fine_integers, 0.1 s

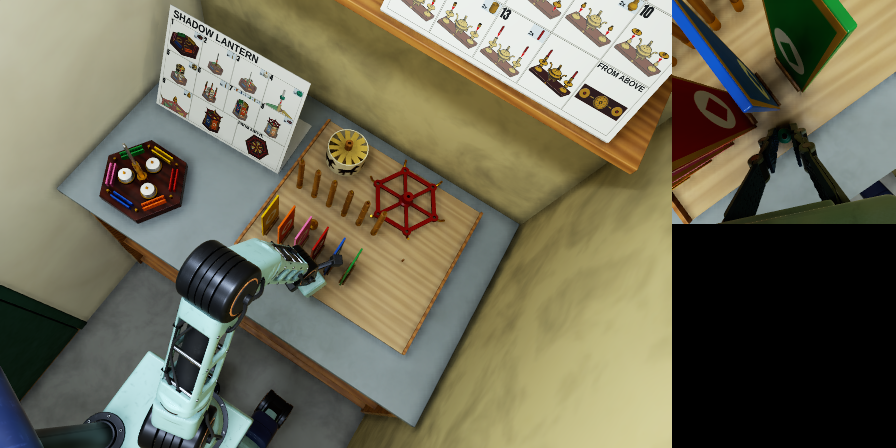R 454 -35 33, 19 -9 -98, -38 -92 1, 22. Base. Camera 153 -121 1321, 34 8 -93, 52 -84 12
45430,-3479,3296,30197,-5949,3114,2152,0,0,0

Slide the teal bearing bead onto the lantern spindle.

45430,-3480,6696,30198,-5961,3106,12,-5,9,0
